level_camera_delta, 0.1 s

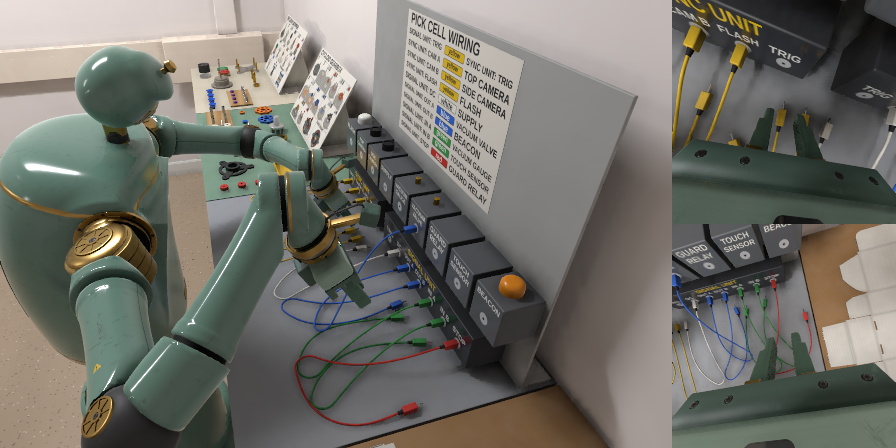R 34 485 495, 48 87 14, 29 0 -96, 22. L 33 689 985, 45 87 20, 41 0 -91, 29. Camera 742, 0 58 81, 100 0 0

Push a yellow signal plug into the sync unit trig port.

R500500500 L499519501500501500500
